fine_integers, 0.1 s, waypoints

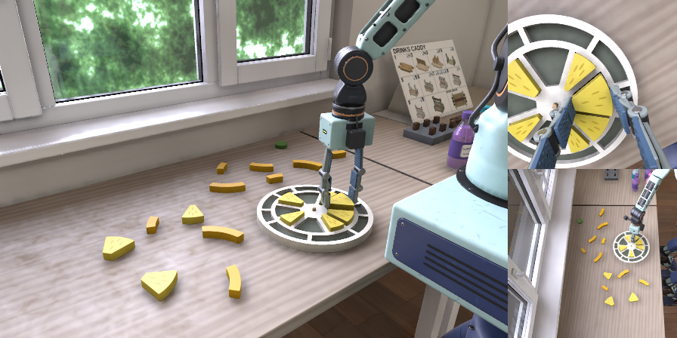R 381 -75 52, 0 0 -100, -35 -94 0, 53. Base. Camera -126 521 466, 74 -53 -42, -58 -81 0
38079,-7508,5196,-30905,5623,15,5299,0,0,0

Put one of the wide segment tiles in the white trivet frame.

38080,-7507,4896,-30892,5656,59,4648,45,-44,0
